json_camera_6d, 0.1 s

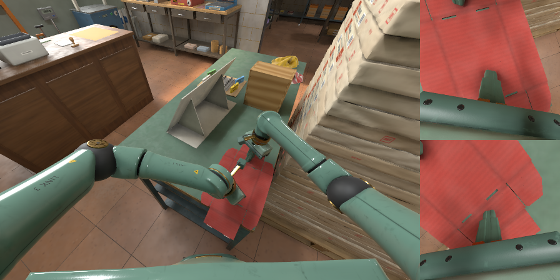R 171 83 681, -16 70 70, -52 -66 54, 0. L 102 189 590, 41 37 83, 52 65 -55, 0. Base. Head -2 50. Camera 590, 0 -64 -77
{"right": {"position": [0.171, 0.083, 0.681], "rotation": [-0.838, 0.282, -0.467, -0.523, -0.659, 0.541], "gripper": 0.000}, "left": {"position": [0.102, 0.189, 0.590], "rotation": [0.750, -0.658, -0.074, 0.520, 0.655, -0.549], "gripper": 0.000}, "base": [0.000, 0.000, 0.000], "head": [-0.031, 0.875]}

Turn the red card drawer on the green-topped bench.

{"right": {"position": [0.171, 0.088, 0.684], "rotation": [-0.843, 0.274, -0.463, -0.515, -0.661, 0.546], "gripper": 0.000}, "left": {"position": [0.100, 0.192, 0.594], "rotation": [0.755, -0.652, -0.067, 0.517, 0.654, -0.552], "gripper": 0.000}, "base": [0.000, 0.000, 0.001], "head": [-0.031, 0.875]}
